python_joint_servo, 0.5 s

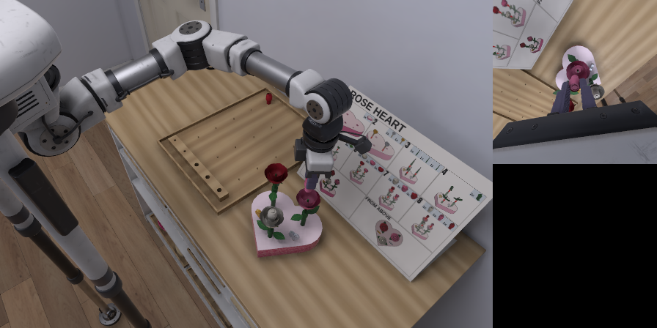R joints 17 98 84 89 82 96 -48, 500 -490 222, 0 1 -100, -86 -52 -1, 20. Torso joints 690. Base. Camera 3 -637 858, 55 35 -76, 54 -84 0
arm.servo_j([0.299, 1.710, 1.471, 1.554, 1.435, 1.678, -0.838])
arm.gripper.move(0.020)
torso.move(0.690)
base.move(0.000, 0.000, 0.000)

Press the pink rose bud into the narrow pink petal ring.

arm.servo_j([0.308, 1.702, 1.479, 1.558, 1.442, 1.666, -0.849])
arm.gripper.move(0.000)
